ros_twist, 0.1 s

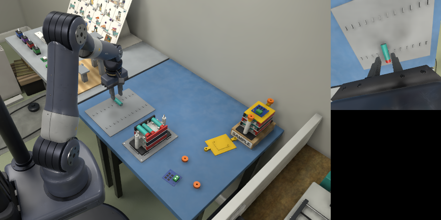R 370 302 46, 0 0 -100, -96 -27 0, 31. Base. Camera 72 -612 878, 38 61 -70, 87 -49 4

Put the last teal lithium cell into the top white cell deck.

twist: {linear: {x: -0.004, y: 0.000, z: -0.062}, angular: {x: 0.04, y: 0.00, z: -0.13}}
gripper: {position: 0.031}
cmd_vel: {linear: {x: 0.000, y: 0.000}, angular: {z: 0.00}}
